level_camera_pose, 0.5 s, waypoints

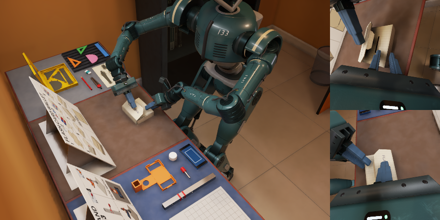R -153 967 1002, 40 74 -54, -79 -2 -62, 0. L -77 998 1021, -71 68 19, 65 54 53, 25. Base. Camera 1032, 0 71 71, 100 1 0
R462742501540574446421498438000 L481750505429568519565554553025 B500500500

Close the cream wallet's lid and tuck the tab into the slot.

R461744500540574447421499438000 L481750505430569519566553554024
